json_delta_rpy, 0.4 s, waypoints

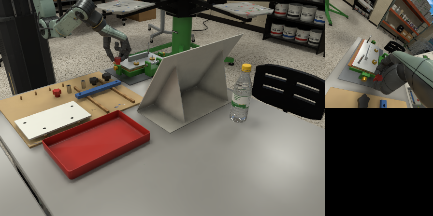R 539 58 1020, 1 1 -100, 48 88 1, 21, tips 20 37 148, 31 74 149, 8 79 149, -13 52 67. Base. Camera 1441 -847 1502, -50 70 -51, 81 59 1

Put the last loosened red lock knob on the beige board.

{"arm": {"position": {"x": -34.8, "y": -141.2, "z": -15.3}, "rotation": {"roll": -0.4, "pitch": 0.6, "yaw": -19.4}, "grip": 0.05, "thumb": {"thumb_x": 0.3, "thumb_y": 12.2, "thumb_z": -3.2}, "index": {"index_x": -0.5, "index_y": -2.9, "index_z": -0.8}, "middle": {"middle_x": -0.4, "middle_y": -7.9, "middle_z": -2.7}, "ring": {"ring_x": 0.0, "ring_y": 0.1, "ring_z": 0.0}}, "base": {"forward": -0.1, "left": 0.0, "turn_left": 0.0}}
